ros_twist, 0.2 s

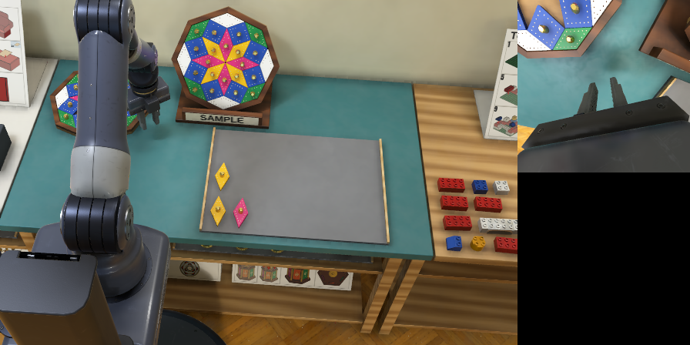R 533 4 78, 0 1 -100, 60 -80 0, 26. Base. Camera -560 -291 1296, 61 0 -79, 5 -100 4

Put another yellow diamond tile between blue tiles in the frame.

twist: {linear: {x: -0.178, y: -0.148, z: 0.002}, angular: {x: -0.02, y: 0.01, z: -0.20}}
gripper: {position: 0.026}
cmd_vel: {linear: {x: 0.000, y: 0.000}, angular: {z: 0.00}}
